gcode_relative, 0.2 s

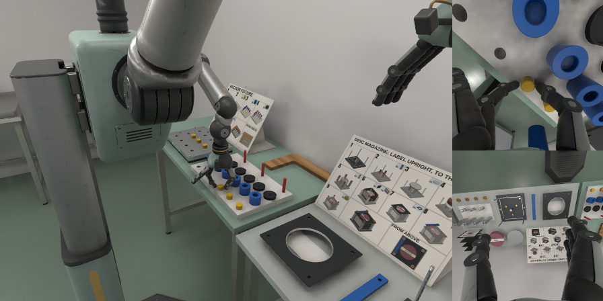R 402 -539 498, 0 0 -100, 0 100 0, 126, tips 0 -75 145, 23 74 147, 0 74 147, -23 74 147. L 367 64 20, 0 0 -100, 71 -71 0, 27, tips 0 23 145, 23 -101 130, 0 -22 146, -23 -102 129. Base. Camera -68 -729 622, 45 77 -45, 87 -50 1

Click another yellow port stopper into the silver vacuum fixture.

T2 G91 G1 X0.0 Y0.0 Z0.0 A0.0 B0.0 C0.0 S6.5
T2 M100 (thumb) 0.0 -4.1 0.0
T2 M100 (middle) 0.0 3.4 0.0
